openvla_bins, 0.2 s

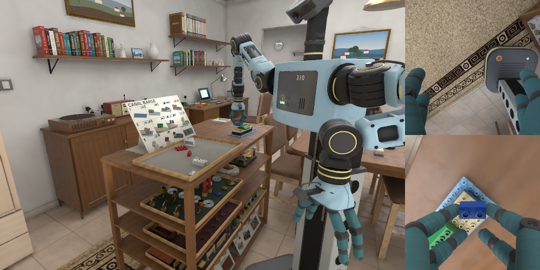R 227 -82 1476, 1 96 28, -100 2 -2, 28, tips 18 -22 131, 19 22 131, -19 15 130, -19 -15 130. L 270 217 504, 2 96 27, -31 -26 92, 112, tips 19 66 131, 19 -66 131, -19 -66 131, -19 66 131. Base. Camera 421, -2 -96 -27

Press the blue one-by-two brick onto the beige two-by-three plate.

141 123 144 129 154 136 29 128 128 128 128 128 128 128 128 128 128 128 128 128 128 128 128 128 128 255 128 128 128 128 128 128 128 128 128 128 128 128 128 128 128
